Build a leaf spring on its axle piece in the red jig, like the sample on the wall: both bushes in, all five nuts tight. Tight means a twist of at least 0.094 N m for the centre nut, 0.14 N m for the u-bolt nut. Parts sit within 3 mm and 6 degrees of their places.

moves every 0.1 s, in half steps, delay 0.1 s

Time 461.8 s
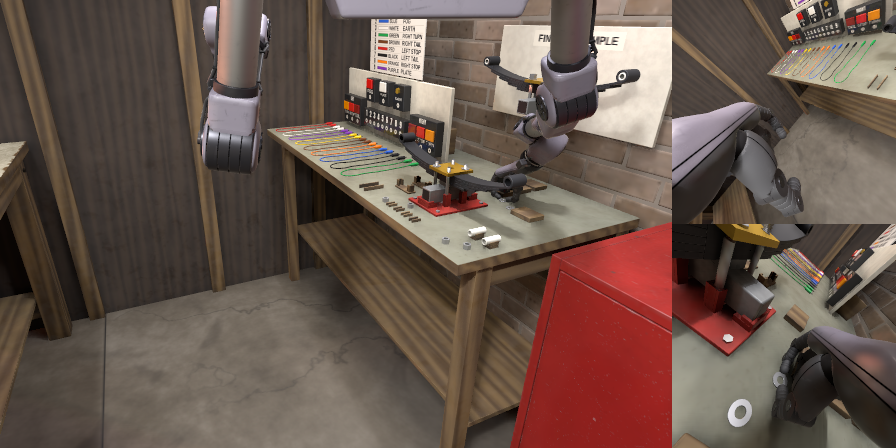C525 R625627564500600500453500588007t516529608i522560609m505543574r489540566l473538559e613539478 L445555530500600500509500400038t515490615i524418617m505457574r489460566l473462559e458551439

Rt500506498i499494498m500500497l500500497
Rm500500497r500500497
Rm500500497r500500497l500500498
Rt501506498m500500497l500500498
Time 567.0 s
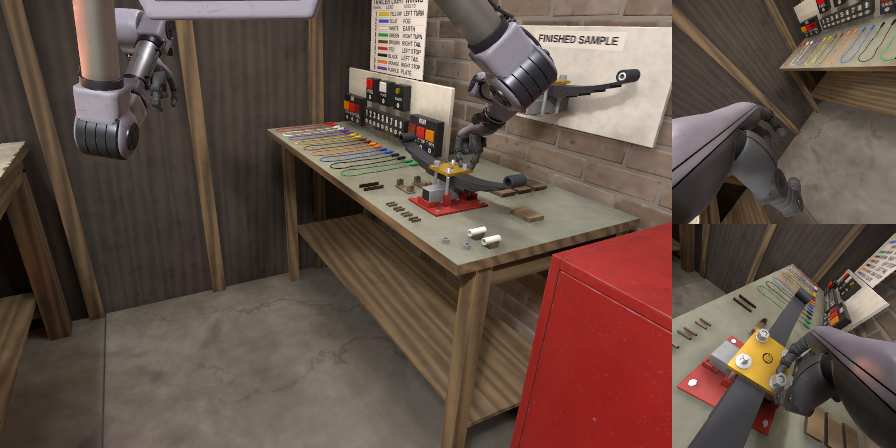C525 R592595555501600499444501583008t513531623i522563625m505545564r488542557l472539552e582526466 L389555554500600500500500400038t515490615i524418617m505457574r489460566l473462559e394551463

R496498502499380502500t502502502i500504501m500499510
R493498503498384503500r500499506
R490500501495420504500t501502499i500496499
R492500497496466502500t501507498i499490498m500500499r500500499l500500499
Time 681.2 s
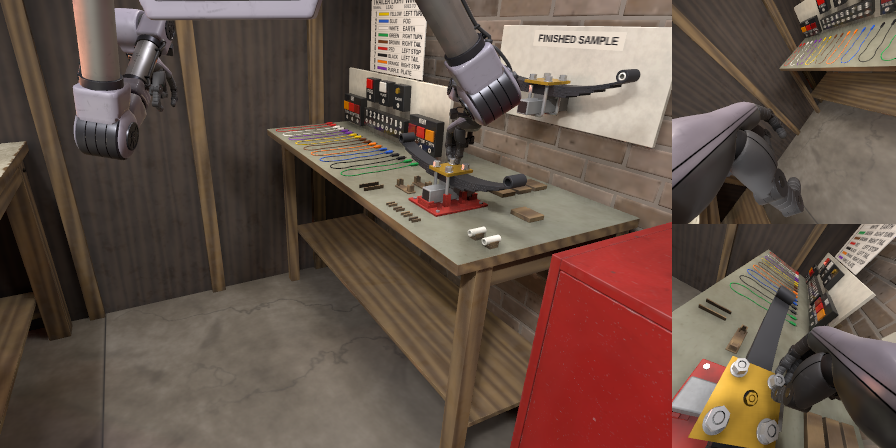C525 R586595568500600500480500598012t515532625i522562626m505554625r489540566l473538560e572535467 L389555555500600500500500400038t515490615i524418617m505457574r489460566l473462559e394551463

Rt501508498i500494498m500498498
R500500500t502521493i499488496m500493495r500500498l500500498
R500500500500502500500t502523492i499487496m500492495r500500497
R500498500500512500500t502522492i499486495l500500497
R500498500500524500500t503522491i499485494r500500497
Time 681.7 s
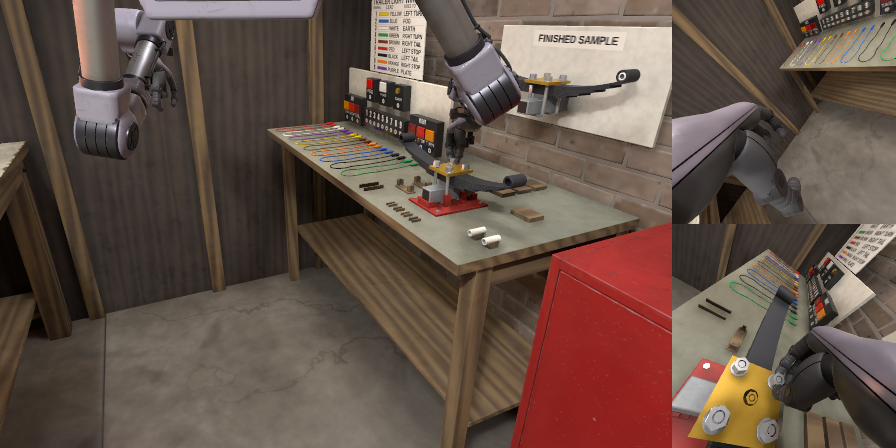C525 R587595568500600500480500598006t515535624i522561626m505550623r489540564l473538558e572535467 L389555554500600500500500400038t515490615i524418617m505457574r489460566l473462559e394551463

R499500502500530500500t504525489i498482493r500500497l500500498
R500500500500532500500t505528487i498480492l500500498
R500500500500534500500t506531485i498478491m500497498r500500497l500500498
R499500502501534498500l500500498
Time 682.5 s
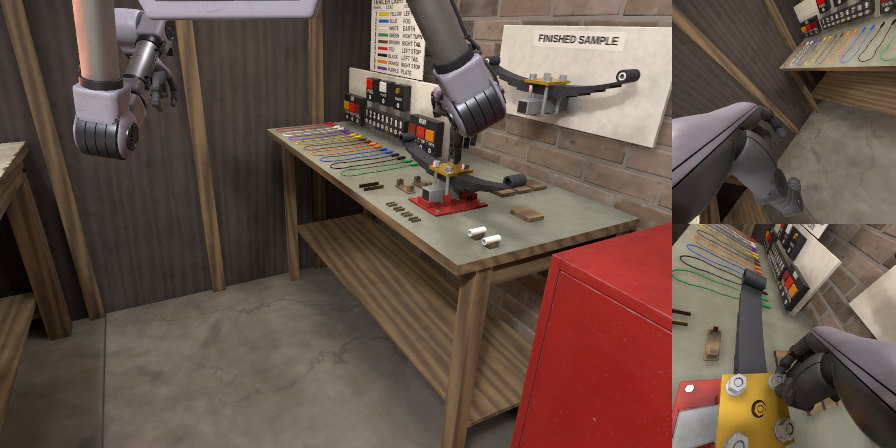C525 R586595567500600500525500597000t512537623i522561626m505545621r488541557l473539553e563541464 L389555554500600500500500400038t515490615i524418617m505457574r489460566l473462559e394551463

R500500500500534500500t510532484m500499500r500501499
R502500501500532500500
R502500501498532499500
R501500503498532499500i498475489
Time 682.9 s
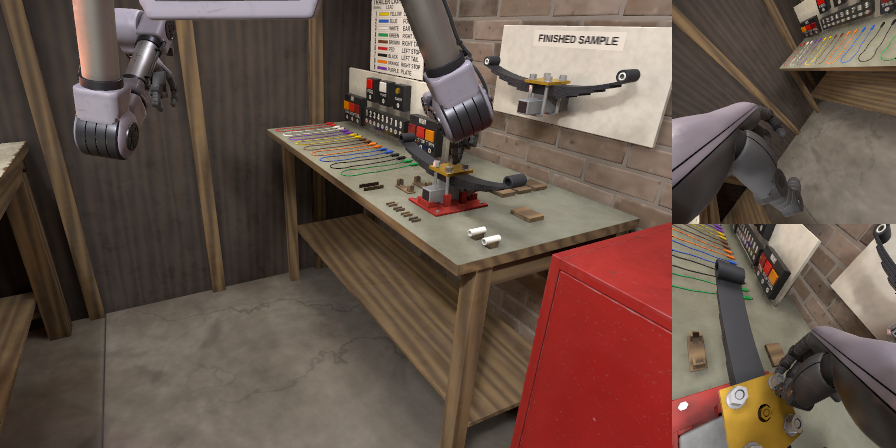C525 R586595567499600501547500588000t512538623i522561626m505545621r488542556l472540551e558543466 L389555554500600500500500400038t515490615i524418617m505457574r489460566l473462559e394551463

R501500503498534499500m500500501r500501500
R499500502500532500500
R501500503500532500500
R502500501498534499500t511532484i498475489m500501501
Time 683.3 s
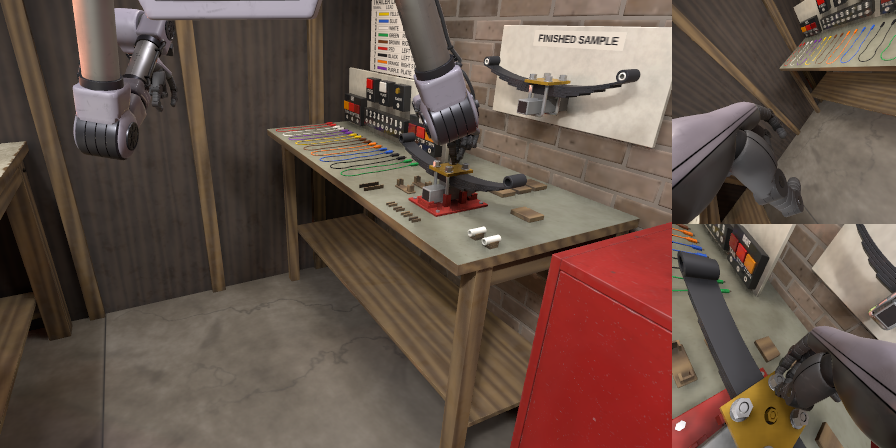C525 R586595567500600500564500577000t512538623i522561626m505544622r488543556l472540551e554545468 L389555554500600500500500400038t515490615i524418617m505457574r489460566l473462559e394551463

R500500500498534499500
R500500500498532499500
R500500500500532500500
R502500501500534500500t512532483i498474488m500502501
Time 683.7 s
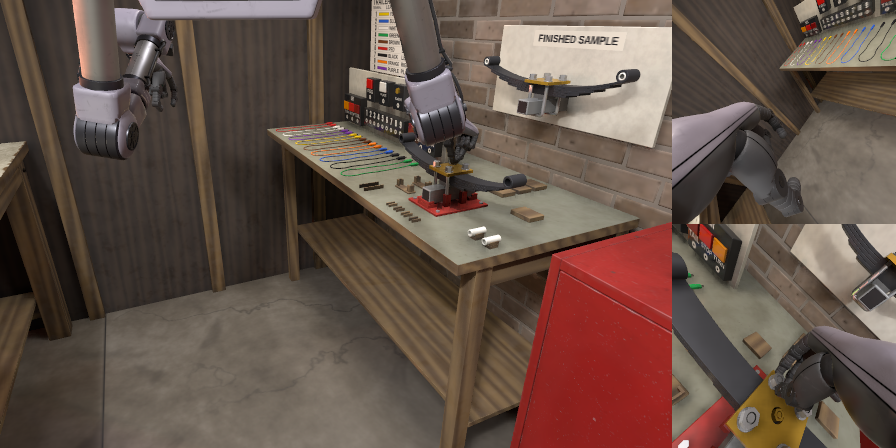C525 R586595567500600500581500558000t512538623i522561626m505544622r488543556l472540551e548546472 L389555554500600500500500400038t515490615i524418617m505457574r489460566l473462559e394551463

R502500501498532499500
R502500501498534499500
R502500501500534500500i498473488m500503502
R502500501500532500500
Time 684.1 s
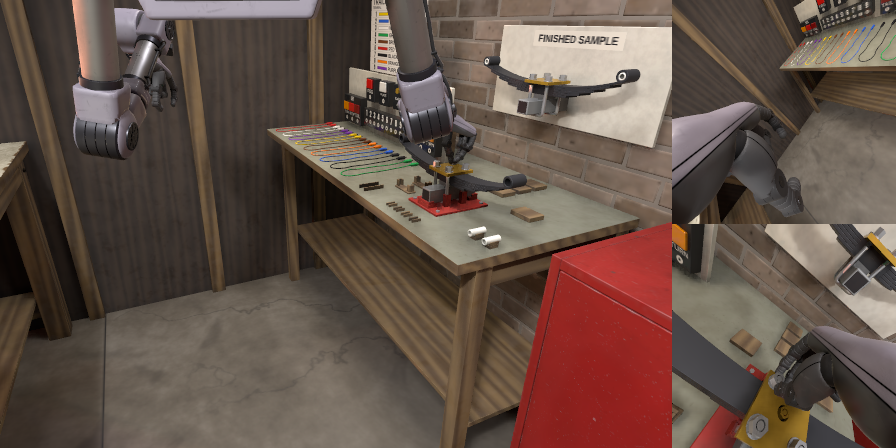C525 R586595567500600501593499537000t513538623i522561626m505544622r488543556l472540551e544546477 L389555554500600500500500400038t515490615i524418617m505457574r489460566l473462559e394551463

R502500501497532501500
R502500501497532501500
R502500501498534499500
R503500499500534500500m500504502
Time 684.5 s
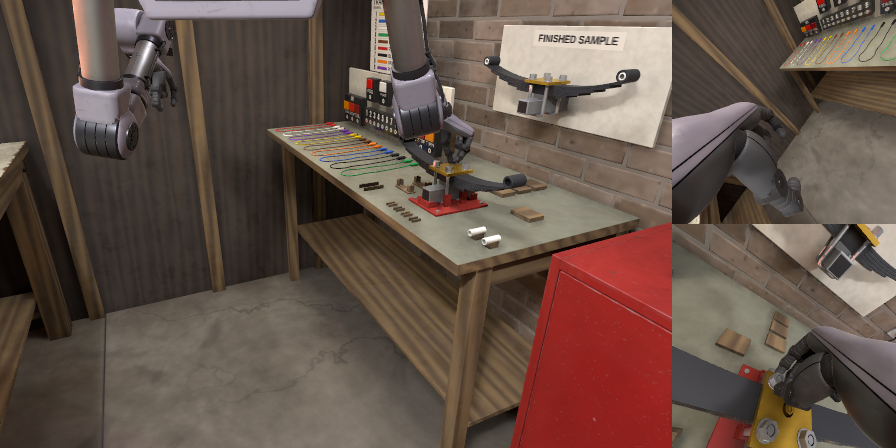C525 R585595567500600500599500516000t514538623i522562626m505544622r488543556l472540551e541545483 L389555554500600500500500400038t515490615i524418617m505457574r489460566l473462559e394551463

R503500499499534502500
R503500499497532501500
R503500499498534499500
R503500499500534500500
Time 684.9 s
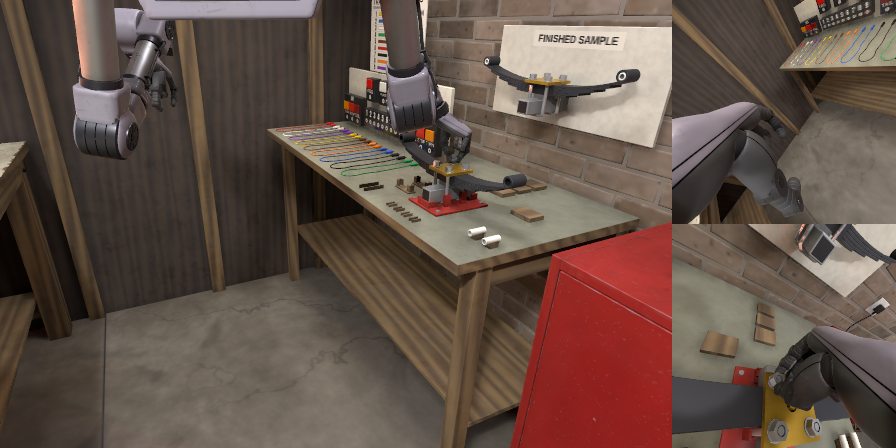C525 R585595567500600500600500495001t514538623i522562626m505545622r488543556l472540551e539544488 L389555554500600500500500400038t515490615i524418617m505457574r489460566l473462559e394551463

R503500499499534502500
R503500499497530501500t512532483i498472487m500505503
R503500499497520501500
hold
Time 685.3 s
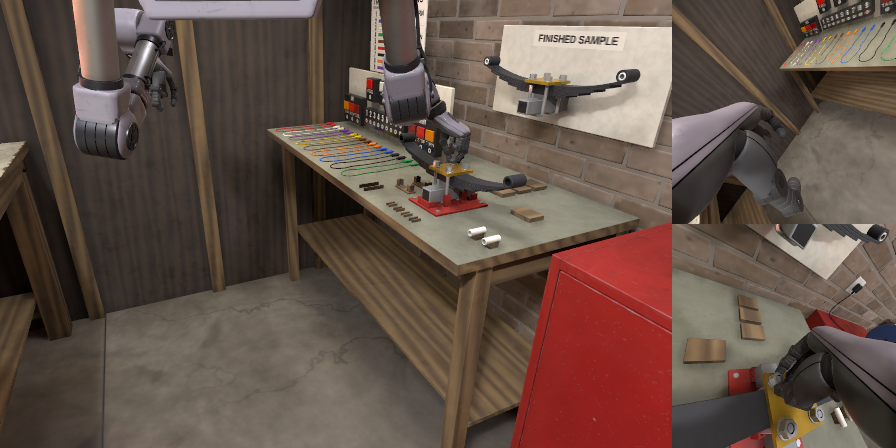C525 R585595567500600500596500471001t514538623i522562626m505545623r488543556l472540551e538541496 L389555555500600500500500400038t515490615i524418617m505457574r489460566l473462559e394551463

hold
Rm500500499
Rt510529486i498478491
Rt505514495i499488496m500499500
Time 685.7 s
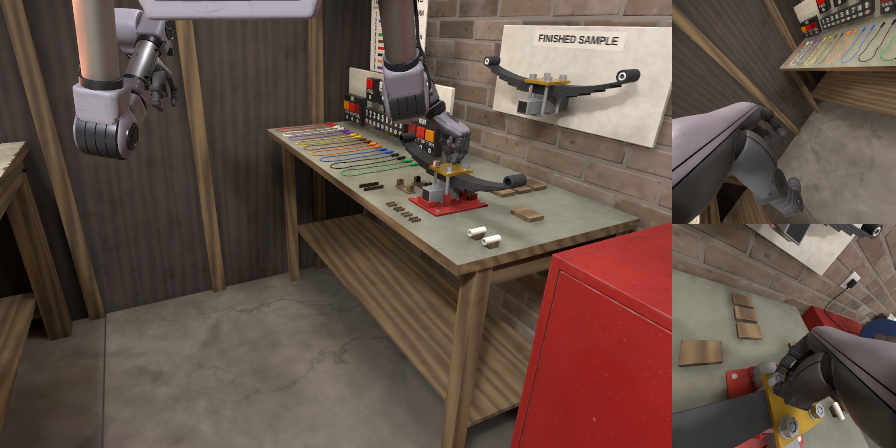C525 R585595567500600500595500469003t515537623i522562626m505548624r488543556l472540551e538540496 L389555554500600500500500400038t515490615i524418617m505457574r489460566l473462559e394551463

Rt499500500i500499500m500501501
Rt500499500i500501500
Rm500502501
R503500499500500500500t501500499i500501499m500503500
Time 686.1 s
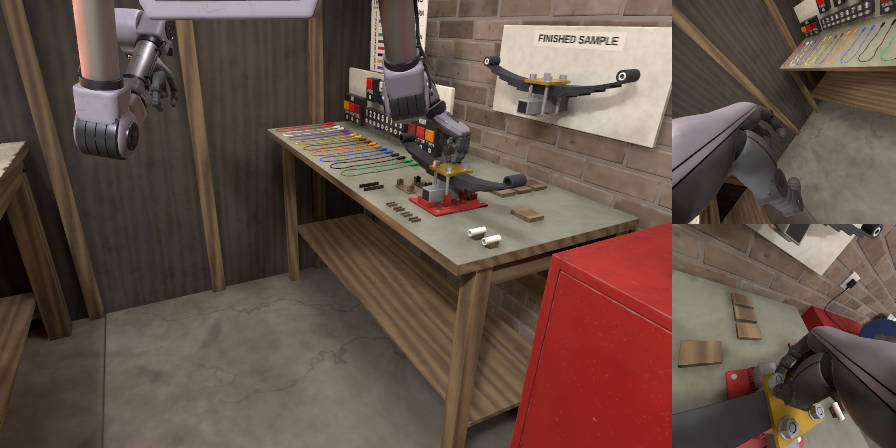C525 R585595567500600500595500469006t514535624i522563626m505548624r488543556l472540551e538540496 L389555554500600500500500400038t515490615i524418617m505457574r489460566l473462559e394551463

Rt501500499i500502499m500504500
Rt501496499i500505499m500509500r500499501l500499501
Rt502492500i501507500m500516500r500499505l500499504
Rt502491501i500505500m500520500r500499505l501498505
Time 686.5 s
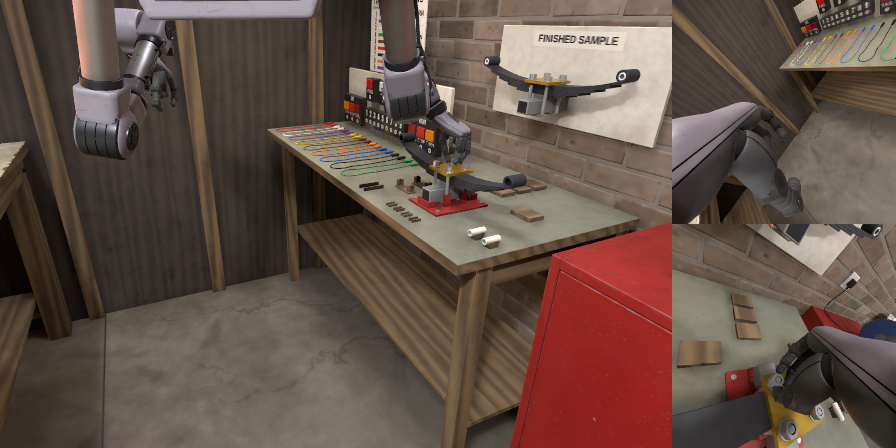C525 R585595567500600500595500469017t515530623i522568625m505557624r488542557l473539552e538540496 L389555554500600500500500400038t515490615i524418617m505457574r489460566l473462559e394551463

Rt501495501i500501500m500511501r500499505l500498505
Rt500500501i500498500m500503501r500499505l500499504
Rt499502500i500497500m500497501r500499504l500500503
Rr500499503
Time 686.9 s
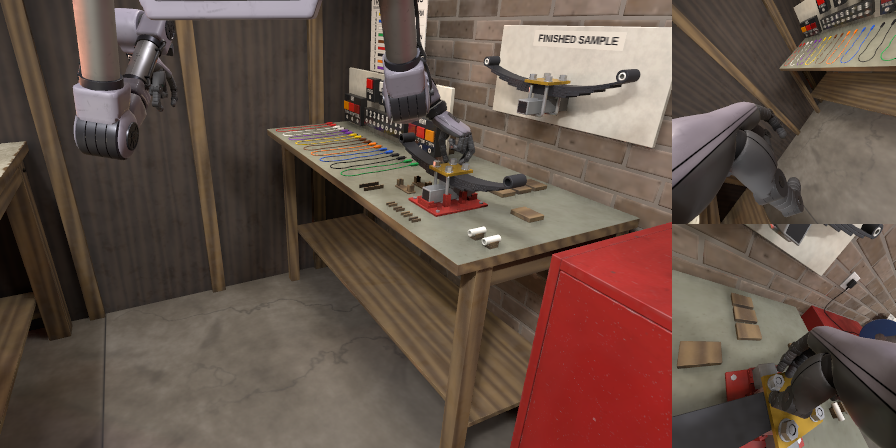C525 R585595567500600500595500469028t516526624i522568625m505568625r489541563l473537558e538540496 L389555554500600500500500400038t515490615i524418617m505457574r489460566l473462559e394551463

Rm500499500r500499502
Rl500500501
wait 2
R500500500500476500500
R502500501500450500500
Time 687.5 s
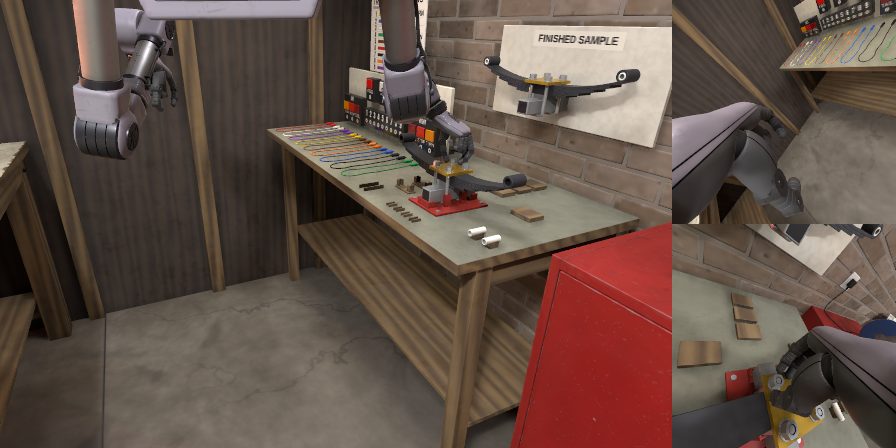C525 R585595567500600500597500474025t515527624i522567625m505566625r489540566l473538560e538541494 L389555555500600500500500400038t515490615i524418617m505457574r489460566l473462559e394551463

R503502499500432500500
R502500501500424500500
R502500501500422500500
R502498501502420501500
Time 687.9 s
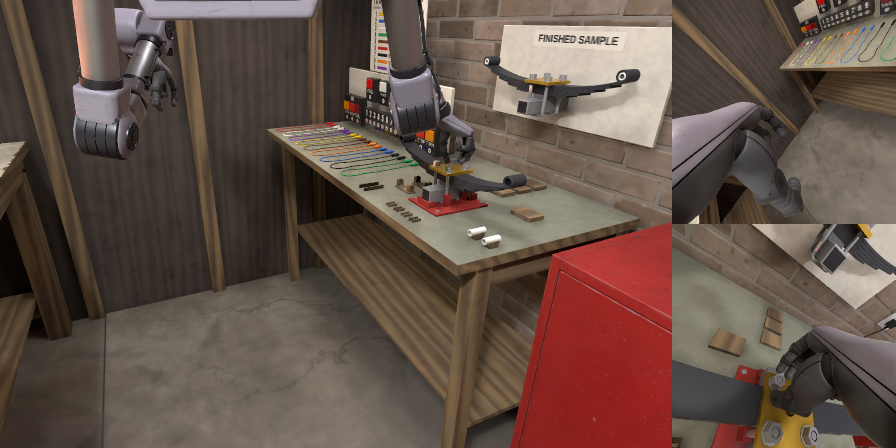C525 R586595567500600499597500525025t515527624i522567625m505567625r489540566l473538560e542546481 L389555554500600500500500400038t515490615i524418617m505457574r489460566l473462559e394551463

R502498501502420501500
R502498501502418501500
R502500501502420501500
R502498501502418501500
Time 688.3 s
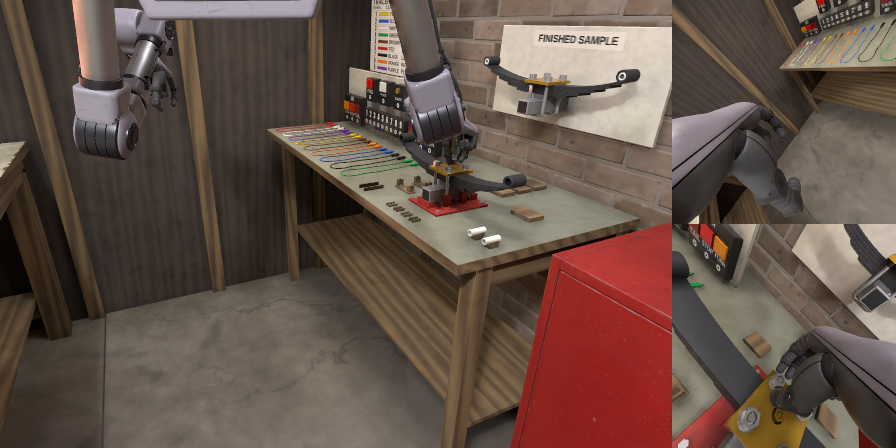C525 R586595567500600499573500568025t515527624i522567625m505567625r489540566l473538560e549546472 L389555554500600500500500400038t515490615i524418617m505457574r489460566l473462559e394551463

R502498501502418501500
R503498502502420501500
R503500502501420503500
R503500502501422503500
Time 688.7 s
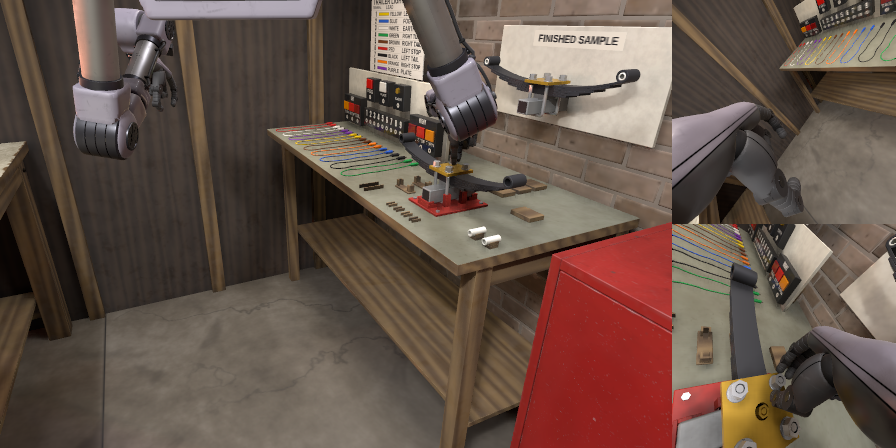C525 R586595567501600500524500597025t515527624i522567625m505567625r489540566l473538560e561542465 L389555554500600500500500400038t515490615i524418617m505457574r489460566l473462559e394551463

R503498502502434501500
R502496501502448501500t500501500i500498500m500498500
R502498501501472503500t500504500i500495500m500495500
R502500501499490502500
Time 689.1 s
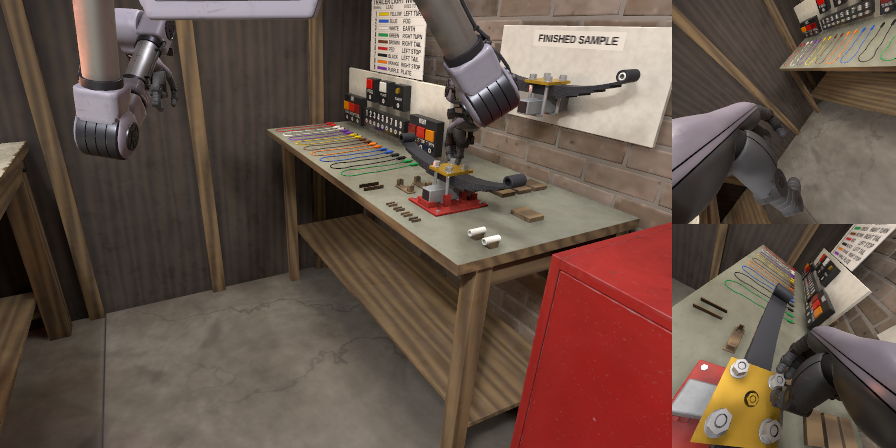C525 R587595568500600501480500598022t515528624i522565625m505565625r489540566l473538560e572535467 L389555555500600500500500400038t515490615i524418617m505457574r489460566l473462559e394551463

R500500500t500504500i499495500m500495500
Rt500503500i500499500m500495500
Rt500503500m500495500
Rt500503500m500495500
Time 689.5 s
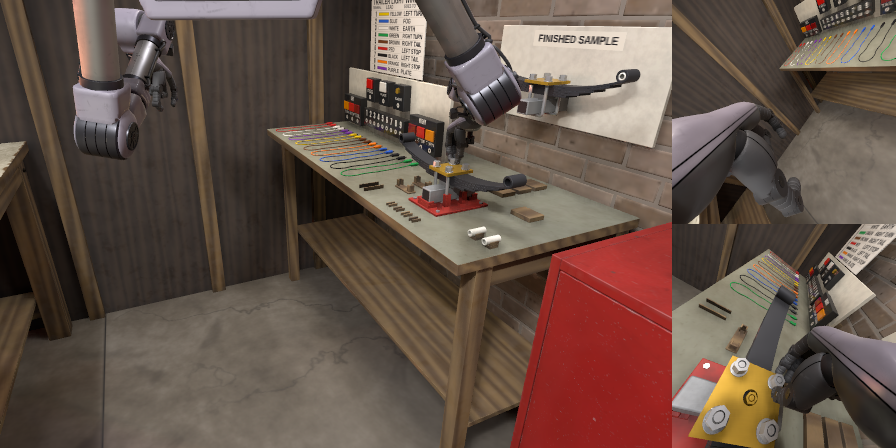C525 R587595568500600500479500598013t515533624i522563626m505558625r489540566l473538560e572535467 L389555554500600500500500400038t515490615i524418617m505457574r489460566l473462559e394551463

Rt500504500m500495500
Rt500499500m500495500
Rt501506498i500495498m500497498
Rt502519493i499488496m500492495r500500497l500500498
Rt503525490i499486495m500490493
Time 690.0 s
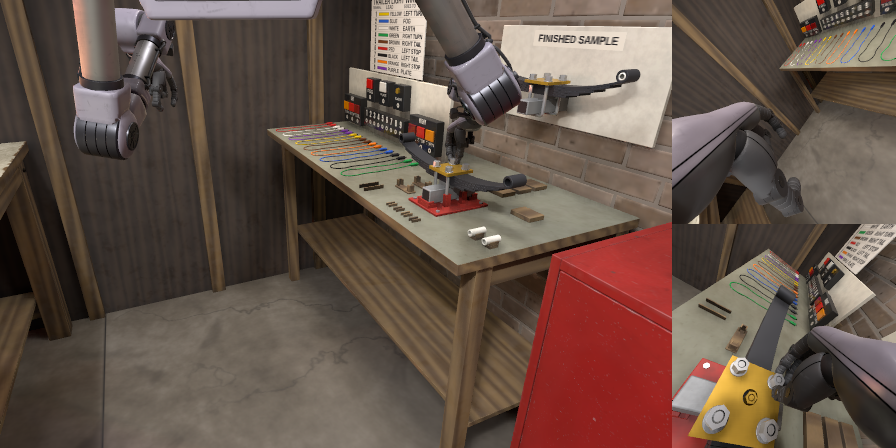C525 R587595568500600500480500598009t515534624i522562625m505554625r489540566l473538560e572535467 L389555555500600500500500400038t515490615i524418617m505457574r489460566l473462559e394551463

Rt503523491m500491495r500500497l500500497
R499498502500502500500i499484495m500496499r500500497
R499498502500512500500t504523490i499482494m500502502r500500497l500500498
R499500502500524500500l500500498
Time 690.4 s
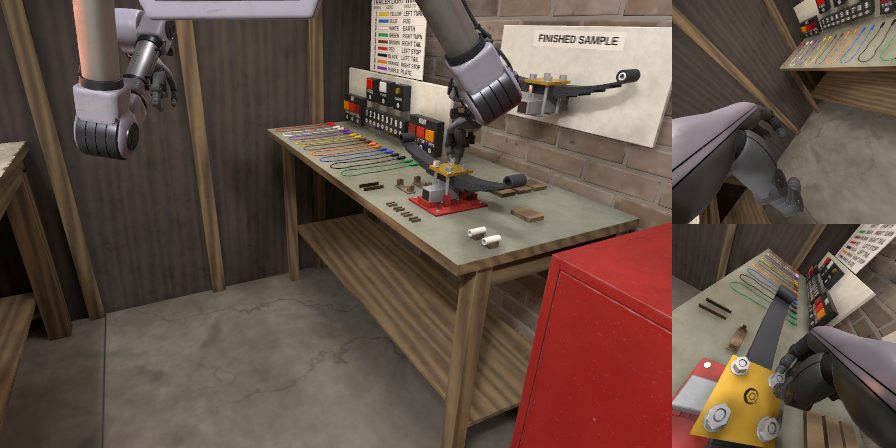C525 R587595567500600500480500598002t514537623i522563625m505546620r489540563l473538557e572535467 L389555554500600500500500400038t515490615i524418617m505457574r489460566l473462559e394551463

R499500502500530500500t505526488i498481493m500501501r500500497l500500498
R501500503500532500500t506529486i498479492m500499500l500500498
R502500501500534500500t507530485i498478491r500501497l500501498
R502500501501534498500t508532484i498477490m500497499l500501498
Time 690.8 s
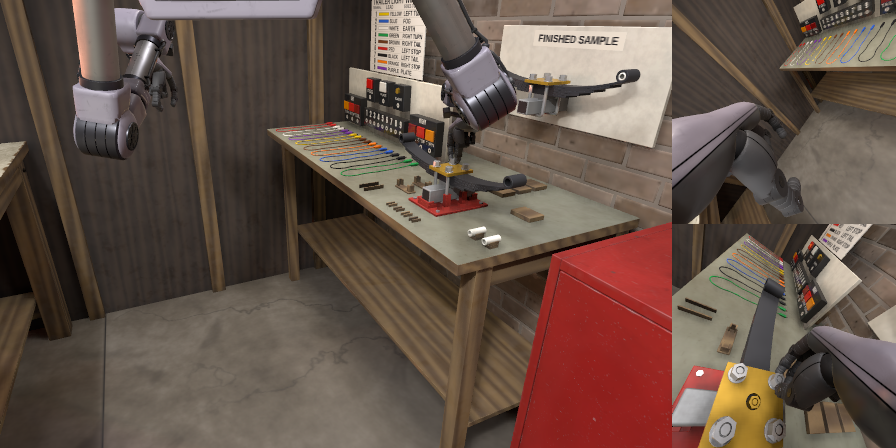C525 R587595567500600500502500600002t512538623i522562626m505546621r489540559l473538554e568538465 L389555554500600500500500400038t515490615i524418617m505457574r489460566l473462559e394551463

R502500501501534498500t509532484i498476490r500501498l500501498
R502500501500532500500
R502500501500524500500
R502500501499516497500t511531484m500498499r500502499l500501499
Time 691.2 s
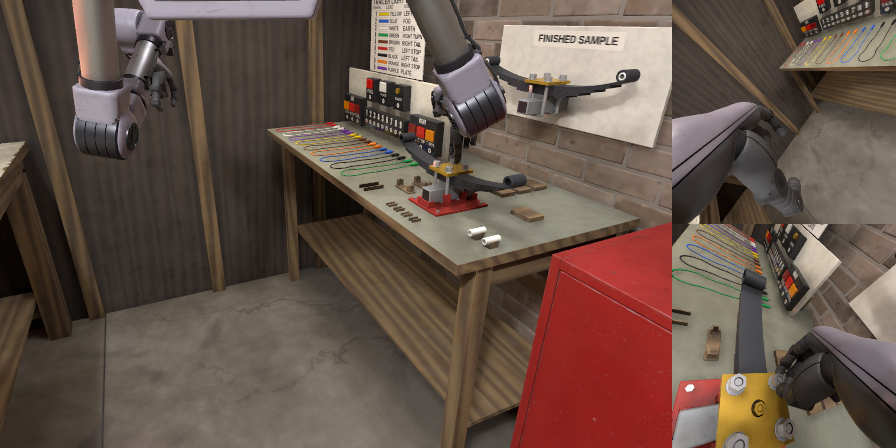C525 R586595567499600500524500597000t511539623i522562626m505546622r488541556l473539552e564540464 L389555554500600500500500400038t515490615i524418617m505457574r489460566l473462559e394551463

R502500501499514497500
R502500501500512500500
R502500501500512500500
R502500501498512499500t512532484m500499500l500501500
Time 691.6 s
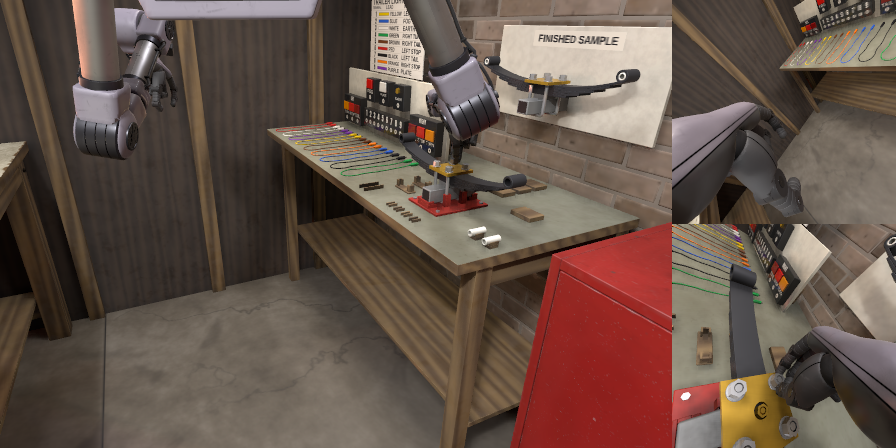C525 R586595567500600501532499595001t511539623i522562626m505546622r488543556l472540551e562541464 L389555554500600500500500400038t515490615i524418617m505457574r489460566l473462559e394551463

R501500503498512499500
R501500503500512500500
R501500503500512500500
R502500501500512500500
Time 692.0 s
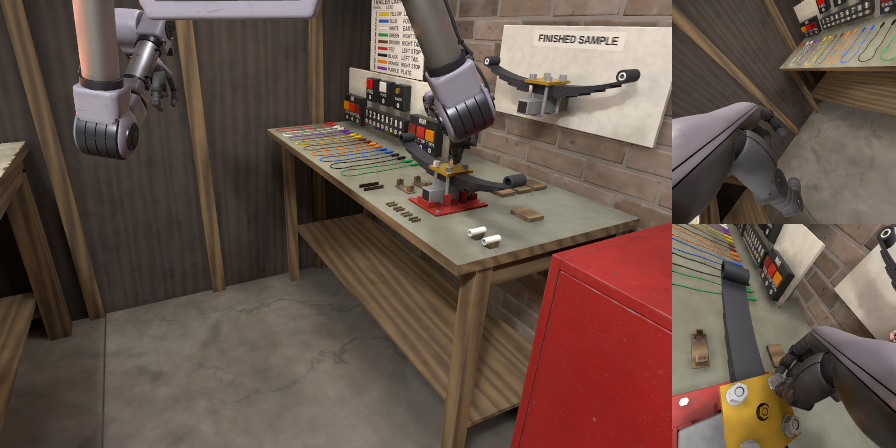C525 R586595567500600500540500592001t512539623i522562626m505546622r488543556l472540551e560542465 L389555554500600500500500400038t515490615i524418617m505457574r489460566l473462559e394551463

R501498503500512500500t513532483i498475489
R501498503500512500500m500500501
R501500503500512500500
R501500503500512500500
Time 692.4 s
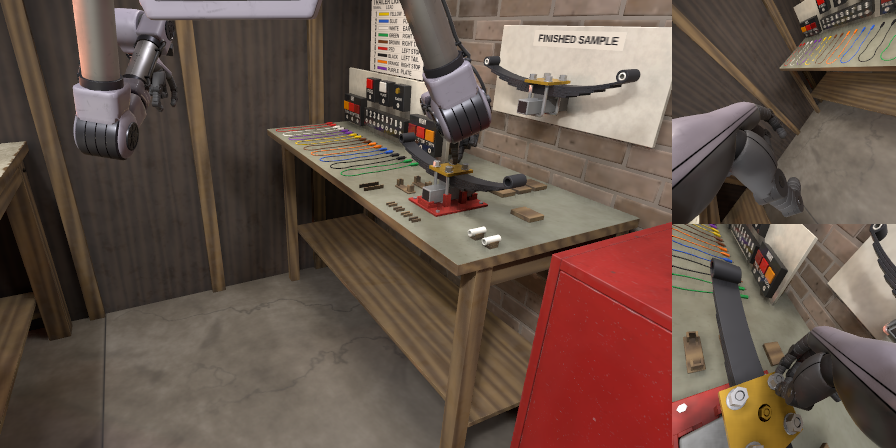C525 R587595567500600500547500588001t513539623i522562626m505546623r488543556l472540551e559543465 L389555554500600500500500400038t515490615i524418617m505457574r489460566l473462559e394551463

R494498506500512500500t510529485i498477490m500491493
R492498509500510500500
R492498509502510501500
R492498509502512501500
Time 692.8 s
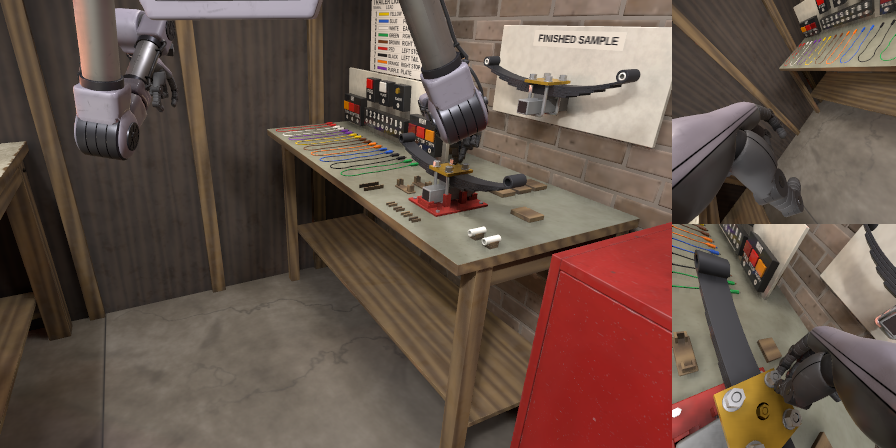C525 R588595566501600499554500584000t516541623i522560625m505544620r488543556l472540551e557544466 L389555554500600500500500400038t515490615i524418617m505457574r489460566l473462559e394551463

R492498509502520501500m500495497
R490498508502528501500
R490498508502532501500
R489498510502532501500
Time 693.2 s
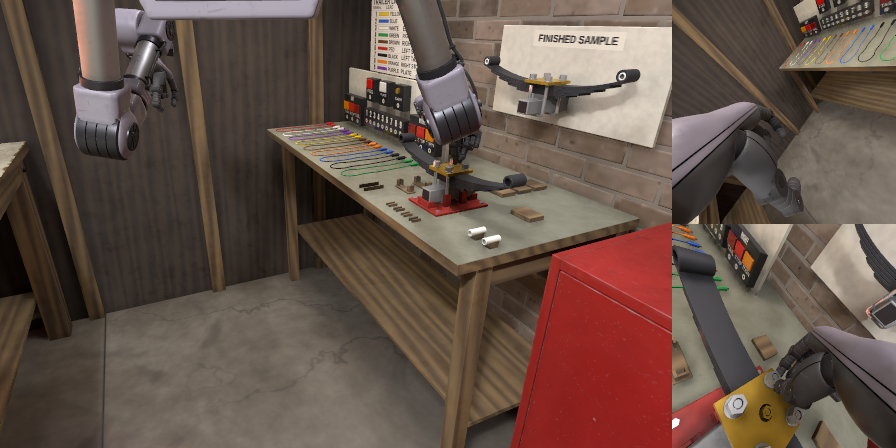C525 R588595566501600500564500577000t516541622i522560625m505544620r488543556l472540551e555545467 L389555554500600500500500400038t515490615i524418617m505457574r489460566l473462559e394551463

R489498510502534501500
R489498510502534501500
R489498510502532501500t504529486i498480493m500493496
R488498511502532501500
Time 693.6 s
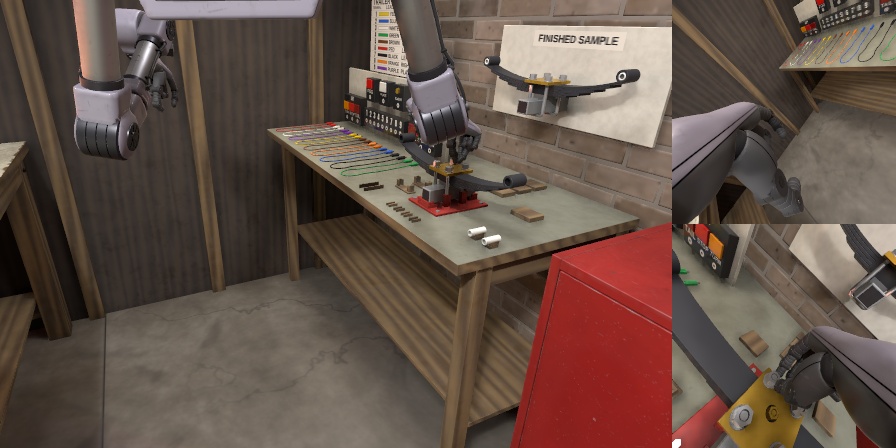C525 R588595565501600499582500558000t516544622i521556624m505544621r488543556l472540551e549546472 L389555554500600500500500400038t515490615i524418617m505457574r489460566l473462559e394551463

R486498515502532501500
R486500515501532503500t504522488i499485494m500492496
R486500510501532503500i499484493m500494497
R487500509503532502500i499483493
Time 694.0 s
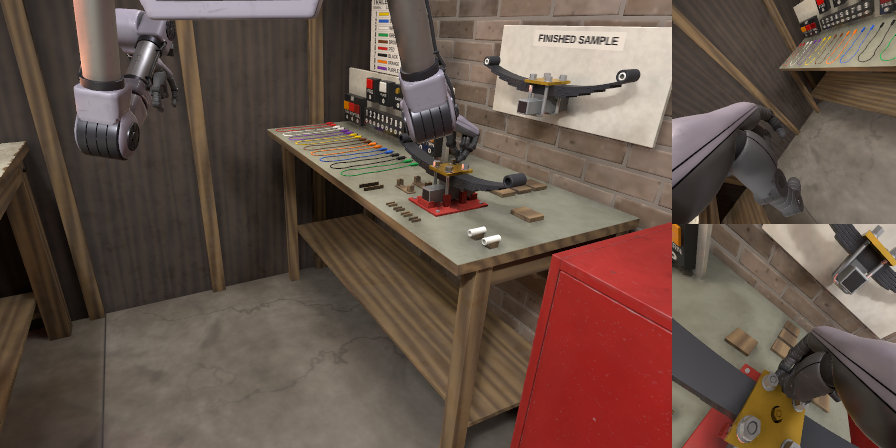C525 R588595566501600499593500537000t515553619i521555625m505541619r488543556l472540551e545546478 L389555554500600500500500400038t515490615i524418617m505457574r489460566l473462559e394551463

R487500509502532501500
R487500509502532501500
R487500509502532501500
R487500509502532501500t504518490
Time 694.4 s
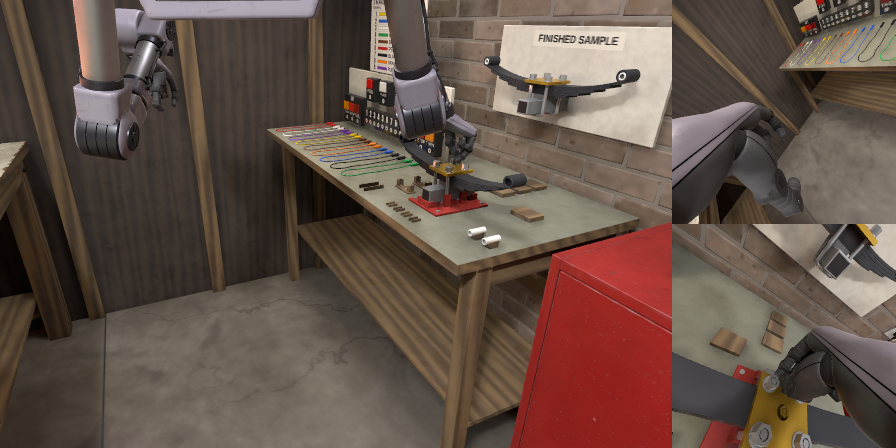C525 R587595566501600499599499515000t515553619i521556625m505541619r488543556l472540551e542545483 L389555554500600500500500400038t515490615i524418617m505457574r489460566l473462559e394551463

R487500509502532501500
R489500510501532503500
R489500510501532503500
R489500510502532501500
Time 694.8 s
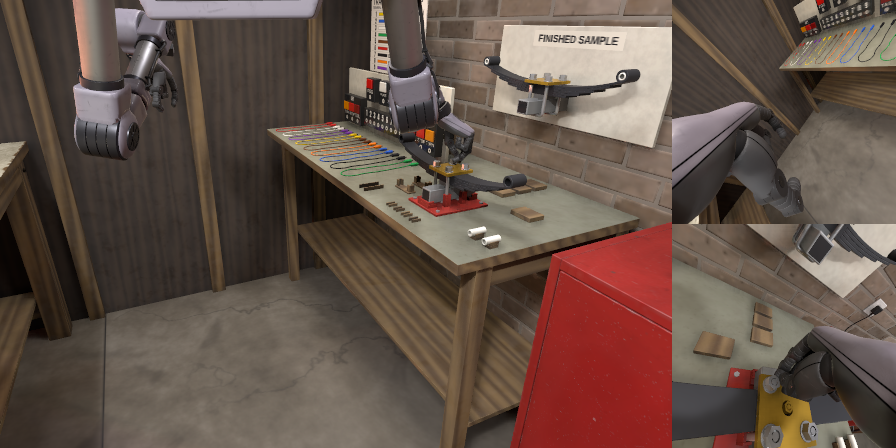C525 R587595565501600499600499495000t515554619i521556626m505541619r488543556l472540551e540544488 L389555554500600500500500400038t515490615i524418617m505457574r489460566l473462559e394551463

R489500510502534501500i498481492
R498500503500498500500
hold
hold
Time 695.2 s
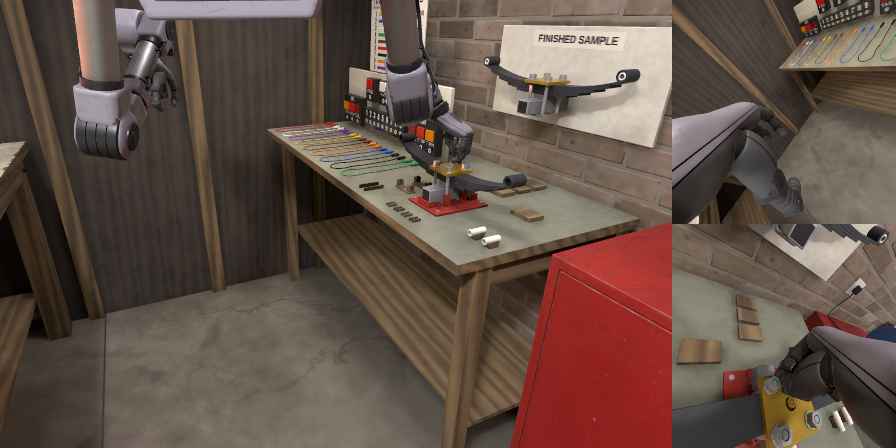C525 R587595565501600499599499483000t515554619i521556626m505540619r488543556l472540551e540543491 L389555554500600500500500400038t515490615i524418617m505457574r489460566l473462559e394551463

hold
Rt504518489
R499500502500500500500
hold
hold
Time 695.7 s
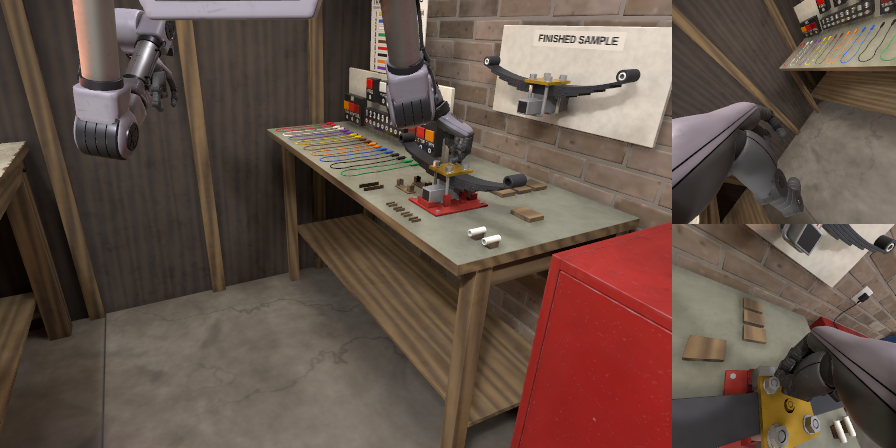C525 R587595565501600499599499484000t515554619i521556626m505540619r488543556l472540551e540543491 L389555554500600500500500400038t515490615i524418617m505457574r489460566l473462559e394551463

hold
hold
R500500500
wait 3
Rt504516490i499482492m500497498
Rt502503497i499491495m500506502r500498504l500499503
Rt501484504i501505500m500517505r500499506l500499504
Rt500474505i501511500m500522506r500498508l501497506
Ri501509500l501498506
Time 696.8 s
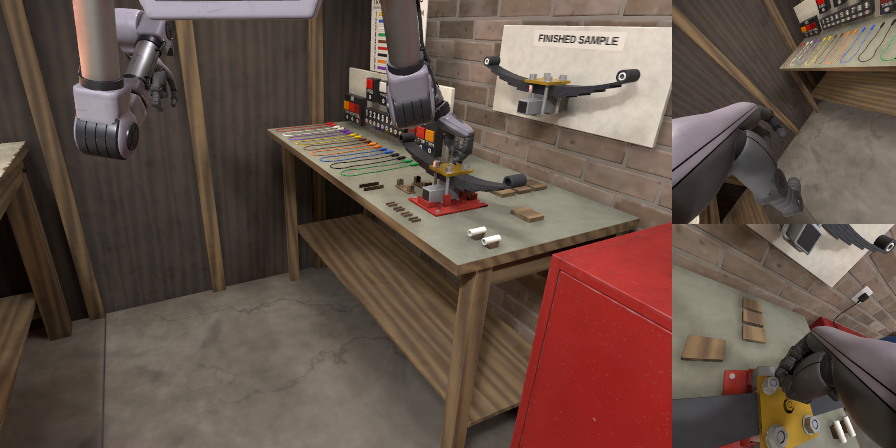C525 R587595565501600499599499484000t516552618i522559625m505544618r488542560l472539554e540543490 L389555554500600500500500400038t515490615i524418617m505457574r489460566l473462559e394551463

R497500505t498474506m500516505r500499505
Rt500476505m500508502r500499503
Rt502477505
Rt503476504
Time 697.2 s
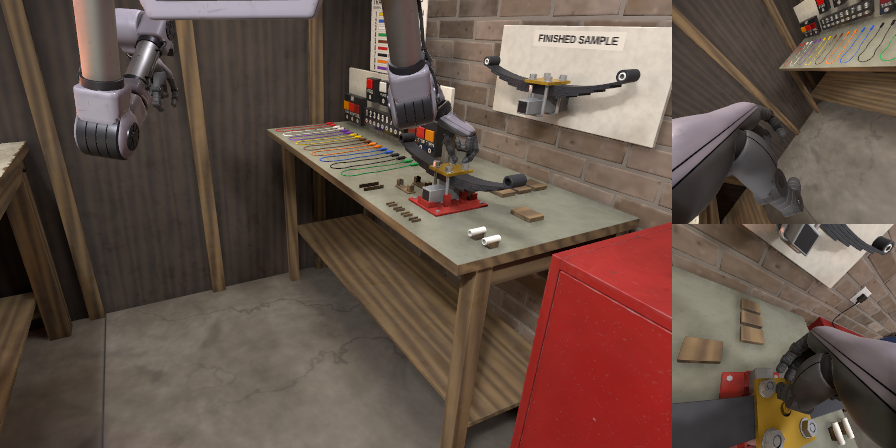C525 R588594564502600499599498484014t512537621i522567625m505565625r489540566l473538559e540543490 L389555554500600500500500400038t515490615i524418617m505457574r489460566l473462559e394551463

Rt505481502
Rt501502500
Rt499510500
Rt499512499
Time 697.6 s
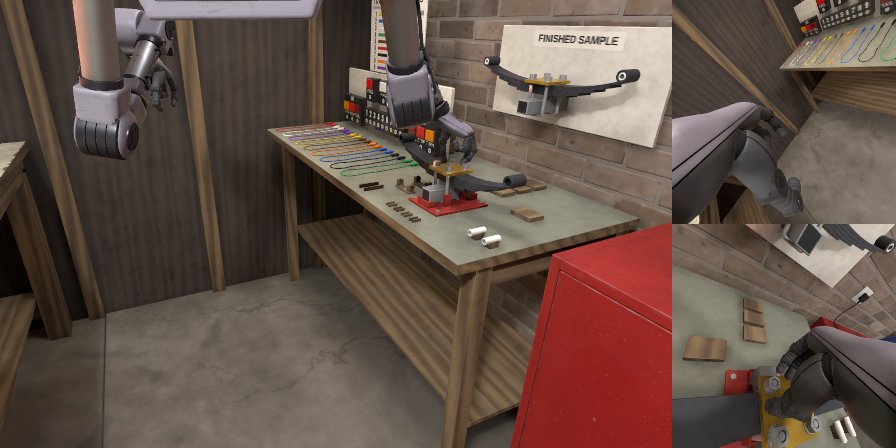C525 R587595565501600499599499484034t516518625i522567625m505566626r489540566l473538559e540543491 L389555554500600500500500400038t515490615i524418617m505457574r489460566l473462559e394551463

hold
hold
R498500503500476500500
R497500505502450501500
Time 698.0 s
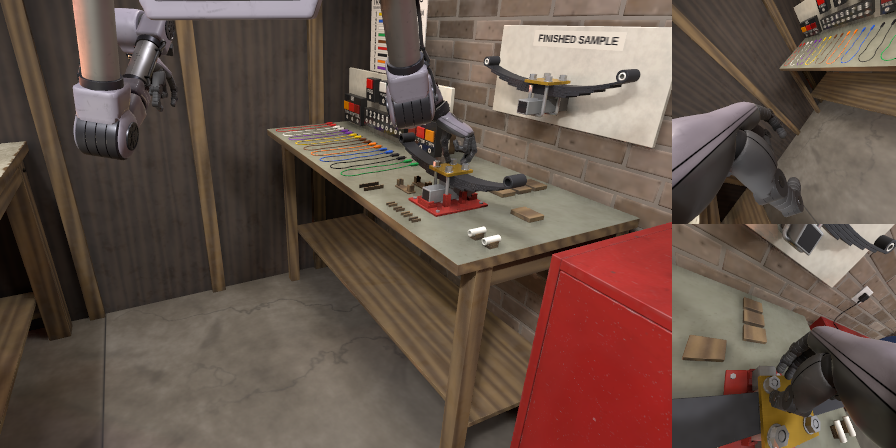C525 R587595566501600499599499485026t515526624i522567625m505566626r489540566l473538559e540543490 L389555554500600500500500400038t515490615i524418617m505457574r489460566l473462559e394551463

R497500505501432503500t500501500
R500500504500424500500
R501500506500422500500
R501500503500422500500
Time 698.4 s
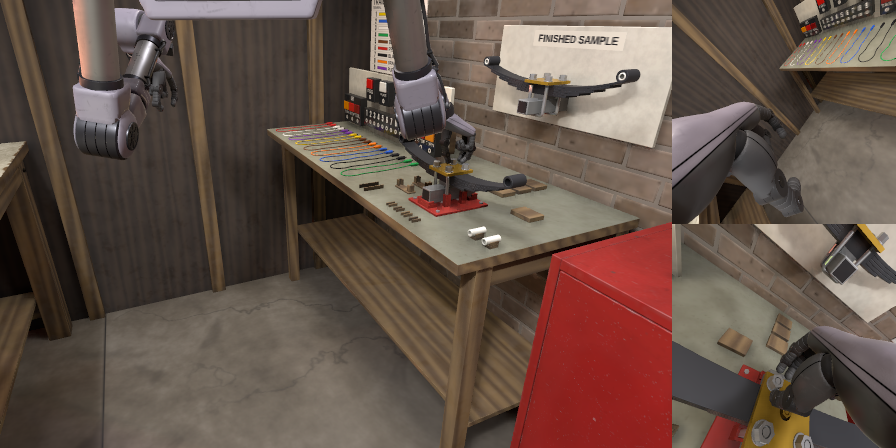C525 R586595567501600499594500533025t515527624i522567625m505566626r489540566l473538559e543546480 L389555555500600500500500400038t515490615i524418617m505457574r489460566l473462559e394551463

R501498503502420501500
R501498503502418501500
R501500503501420503500
R500500504501420503500
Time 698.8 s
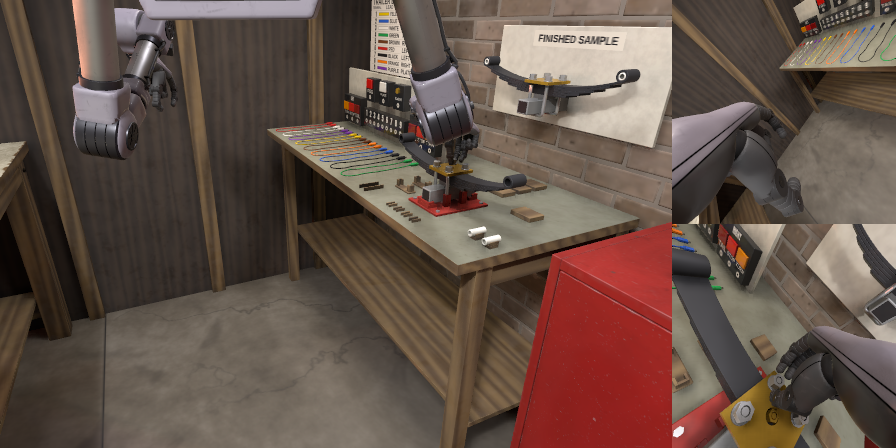C525 R586595567501600499556500583025t515527624i522567625m505566626r489540566l473538559e555544467 L389555554500600500500500400038t515490615i524418617m505457574r489460566l473462559e394551463

R500498504501420503500
R501498503502422501500
R501498503502418501500
R499498502501420503500
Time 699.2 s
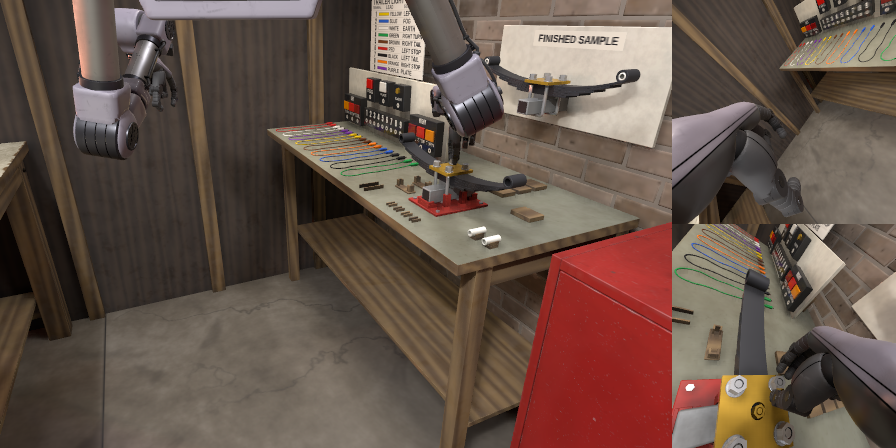C525 R586595568501600499503501600025t515527624i522567625m505566626r489540566l473538559e567538466 L389555554500600500500500400038t515490615i524418617m505457574r489460566l473462559e394551463

R500496504501432503500
R500498504501450503500t500501500i500499500m500498500
R499500502499472502500t500505500i500495500m500495500
Rm500494500
